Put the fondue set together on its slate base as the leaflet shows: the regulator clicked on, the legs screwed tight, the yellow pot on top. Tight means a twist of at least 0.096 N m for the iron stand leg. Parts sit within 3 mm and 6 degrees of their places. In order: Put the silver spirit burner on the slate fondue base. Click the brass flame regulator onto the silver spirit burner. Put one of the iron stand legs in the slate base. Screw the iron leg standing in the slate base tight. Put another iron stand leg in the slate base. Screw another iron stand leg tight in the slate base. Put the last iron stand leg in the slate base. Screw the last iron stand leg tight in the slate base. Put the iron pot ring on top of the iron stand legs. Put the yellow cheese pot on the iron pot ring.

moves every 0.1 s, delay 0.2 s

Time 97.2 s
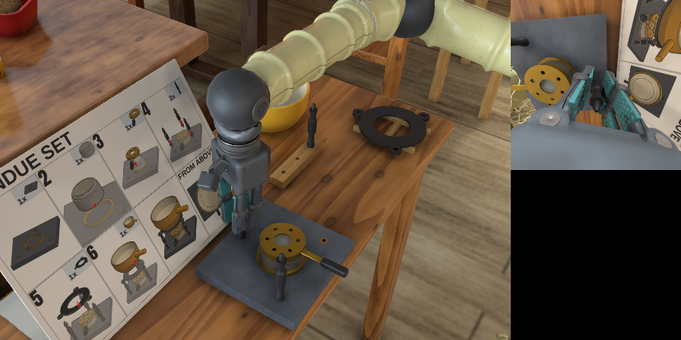C541 R489672418500600500443500582014e569624507

hold
R501500499500521500500e500501500
R501500499500542500500
R501500499500549500500
R501500499500550500500
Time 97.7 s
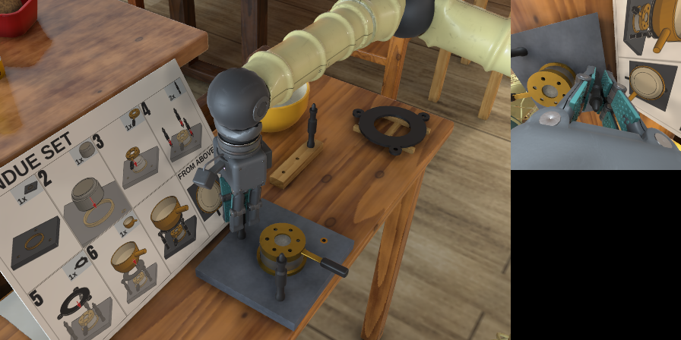C541 R489672418500600500462500593014e569624508

R501500499500550500500
R501500499500550500500
R500500499500550500500e501493499
R500500499500550500500
R500500499500550500500
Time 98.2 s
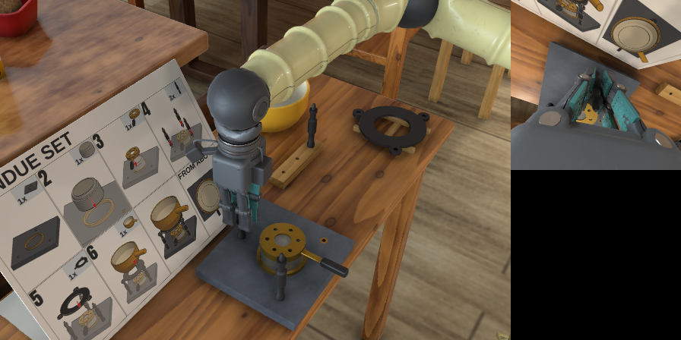C541 R489672418500600500561500579014e570618507

R500500499500551500500
R500500499500552500500
R500500499500552500500
R500500499500552500500e502490498
R500500499500552500500
